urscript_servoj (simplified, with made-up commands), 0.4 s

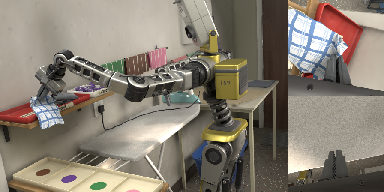R joints 85 49 -97 99 95 -88 -131, 412 -230 966, -21 0 -98, 1 -100 -1, 4. L joints 95 78 -62 59 81 -75 79, 499 653 1240, 69 13 -71, 70 13 70, 3. Torso joints 485. Base. Camera -570 1482 1513, 55 -80 -24, -84 -54 -10
right: servoj([1.4912, 0.8621, -1.6856, 1.7263, 1.6547, -1.5393, -2.2913])
right: rq_move(246)
left: servoj([1.6624, 1.3576, -1.0743, 1.0323, 1.4166, -1.3154, 1.3728])
left: rq_move(248)
set_torso([0.485])
set_base([0.000, 0.000, 0.0000])

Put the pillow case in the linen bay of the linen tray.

right: servoj([1.4920, 0.8620, -1.6852, 1.7262, 1.6556, -1.5404, -2.2913])
right: rq_move(239)
left: servoj([1.6594, 1.2908, -1.1617, 0.9194, 1.4776, -1.1465, 1.3225])
left: rq_move(253)
